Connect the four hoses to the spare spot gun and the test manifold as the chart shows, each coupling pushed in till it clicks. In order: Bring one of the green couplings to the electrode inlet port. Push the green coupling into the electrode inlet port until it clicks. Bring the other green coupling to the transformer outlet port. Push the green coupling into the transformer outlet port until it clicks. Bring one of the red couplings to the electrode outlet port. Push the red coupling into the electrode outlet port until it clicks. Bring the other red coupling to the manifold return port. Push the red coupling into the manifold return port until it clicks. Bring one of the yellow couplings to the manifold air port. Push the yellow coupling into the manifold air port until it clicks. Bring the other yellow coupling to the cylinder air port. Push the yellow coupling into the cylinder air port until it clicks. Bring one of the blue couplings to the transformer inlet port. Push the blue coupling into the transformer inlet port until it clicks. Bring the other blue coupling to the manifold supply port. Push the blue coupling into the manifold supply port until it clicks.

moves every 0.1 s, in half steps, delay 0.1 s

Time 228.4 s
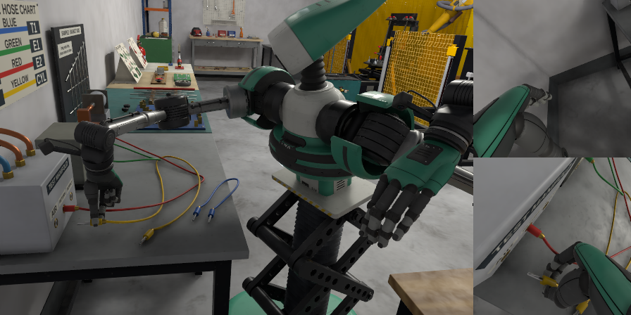C522 R420616428503593463485537592010t514531624i523556626m507558625r490543556l478542551e454567500 L563570367500600500585500552096t515512623i521394624m504394625r487393622l472396602e643578399

hold
R500498500
hold
hold
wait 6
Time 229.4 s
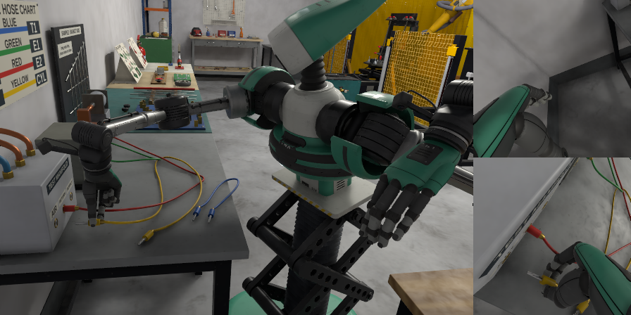C522 R419615428502593462488538592011t515531625i523556626m507557625r490543556l478542551e454567500 L563570367500600500585500552096t515512623i521394624m504394625r487393622l472396602e643578399

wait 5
R493498498500502500500t503522492m498489494
R485498498500504500500t503523492
R482498497500504500500m499489495
R483498496500504500500m500490495
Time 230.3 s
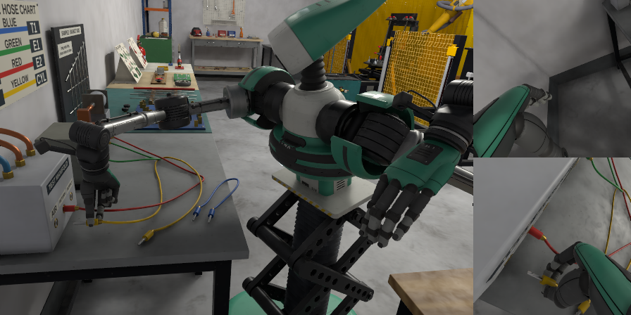C522 R418615428502593462489538592010t515531624i523556626m505557625r490543556l478542551e455566499 L563570367500600500585500552096t515512623i521394624m504394625r487393622l472396602e643578399

R485498498500504500500
R485498498500504500500
R485498498500504500500
R485498498500504500500
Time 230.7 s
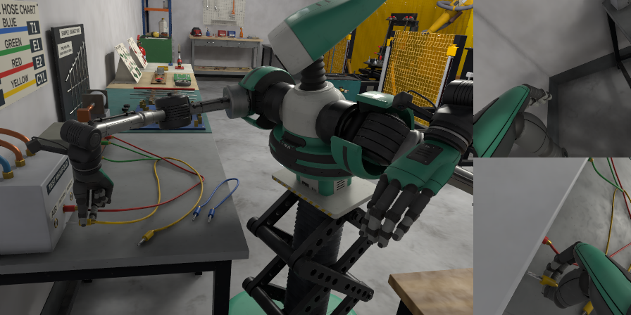C522 R414615427501593462492538592010t515531624i523556626m506557625r490543556l478542551e456565496 L563570367500600500585500552096t515512623i521394624m504394625r487393622l472396602e643578399

R483498499500504500500
R486498499500504500500
R490498501
hold
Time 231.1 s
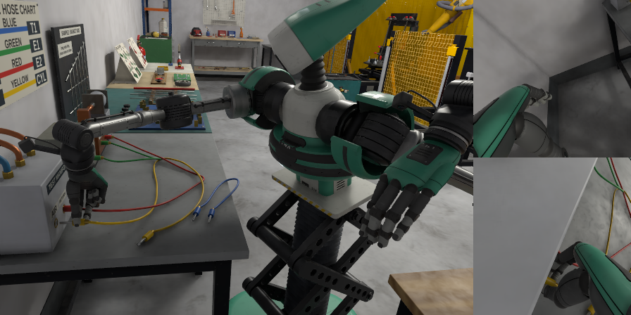C522 R411615427500593462494538592010t515531624i523556626m506557625r490543556l478542551e457564492 L563570367500600500585500552096t515512623i521394624m504394625r487393622l472396602e643578399

hold
hold
Rt502523492
hold
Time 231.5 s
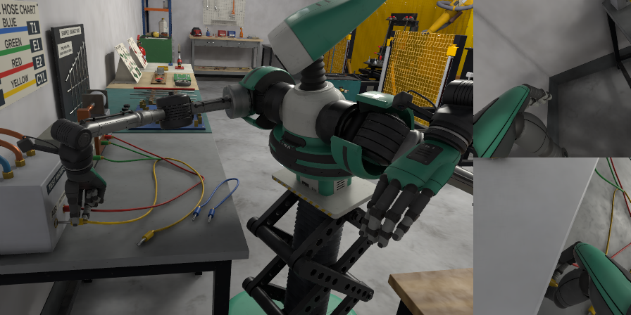C522 R410615427500593462495538592010t515531624i523556626m506557625r490543556l478542551e457564492 L563570367500600500585500552096t515512623i521394624m504394625r487393622l472396602e643578399

hold
hold
hold
hold
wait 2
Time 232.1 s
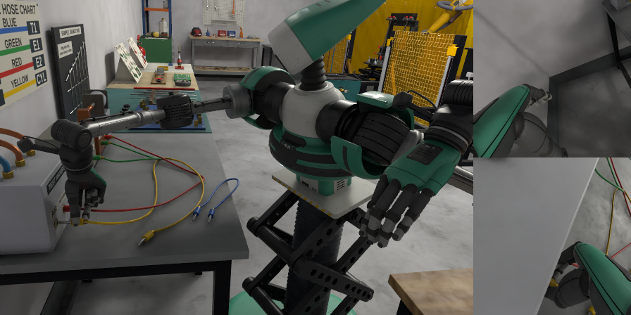C522 R410615427500593462495538592010t514531624i523556626m506558625r490543556l478542551e457564492 L563570367500600500585500552096t515512623i521394624m504394625r487393622l472396602e643578399

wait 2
R500500497499502499500
hold
R500498497500502497500
R499498499
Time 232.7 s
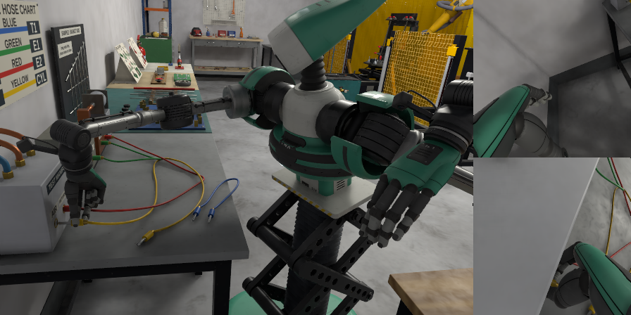C522 R410615426500592462496538592010t514531624i523556626m506558625r490543556l478542551e457564492 L563570367500600500585500552096t515512623i521394624m504394625r487393622l472396602e643578399

R496498498
R494500500
R494500500
R494500500
